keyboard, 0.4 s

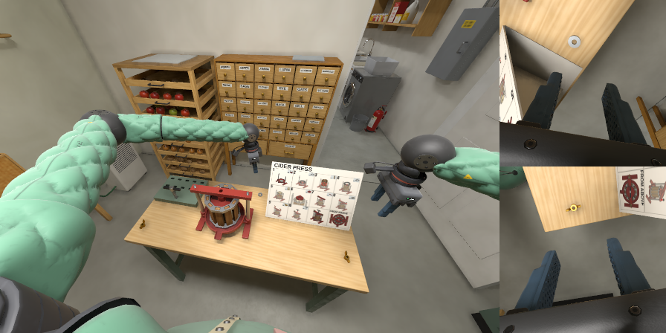R 412 449 311, 0 100 0, 17 0 99, 50. L 25 588 642, 14 99 2, -13 0 99, 43. Camera 800, 0 67 74, 100 0 0

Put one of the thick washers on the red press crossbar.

L> d22 f81 s7 e17 l1 z4
